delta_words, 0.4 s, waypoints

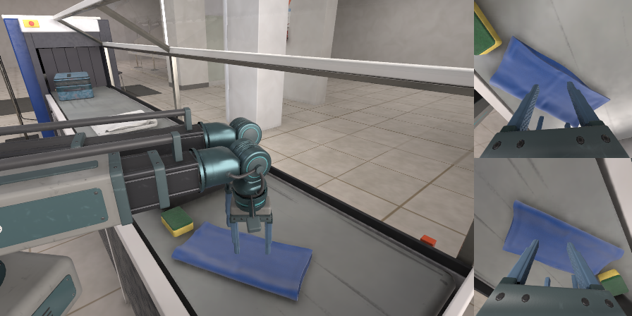R 31 449 470, 5 99 9, -100 4 6, 58. L 9 449 574, -3 100 -8, 96 5 27, 58. Camera 529, 0 42 91, 100 1 0

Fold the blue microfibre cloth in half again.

R left 16 up 1 near 7 tipaway 1 cw 9 tipleft 1 L right 13 near 7 tipnear 1 cw 17 tipright 1
